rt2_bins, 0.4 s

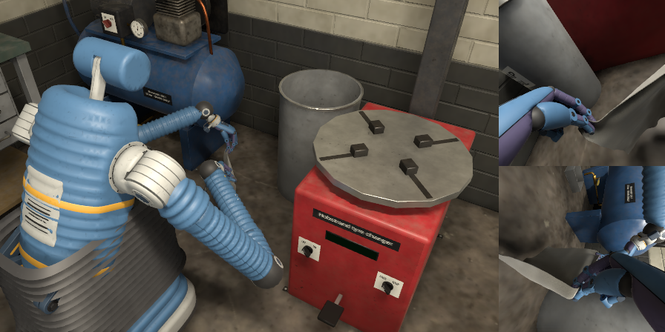R 688 -79 323, 52 -37 -77, 58 82 -1, 0, tips 8 40 143, 23 40 142, 6 49 146, -9 36 57. L 869 71 324, -11 -9 -99, -65 76 0, 0, tips 15 -37 143, 26 -46 144, 7 -43 143, -9 -36 57. Camera -512 -952 1584, 66 43 -62, 54 -84 -1

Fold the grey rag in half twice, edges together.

0 128 128 128 128 128 128 254 128 128 128 128 128 128 128 128 128 128 128 128 128 128 128 128 128 128 255 128 128 128 128 128 128 128 128 128 128 128 128
